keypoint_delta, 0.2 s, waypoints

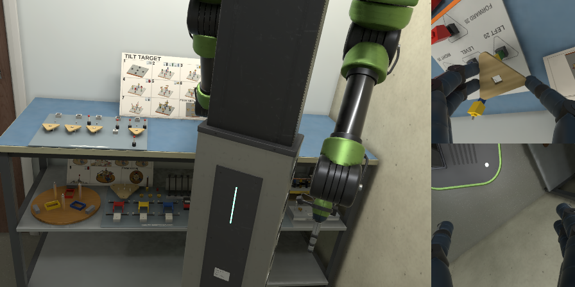R 430 751 1001, 7 98 19, 35 -21 91, 126, tips 0 -75 146, 12 74 147, -12 74 147. L 90 520 1635, 29 96 4, -88 25 40, 55, tips 0 36 145, 12 -36 147, -12 -36 147. Base. Camera 1509, 5 42 91, 99 -12 0

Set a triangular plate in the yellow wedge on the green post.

R499500498503502503502498503i500500500m500500500 L524503526519495494492501506t500493499i500507499m500507499 B500501500
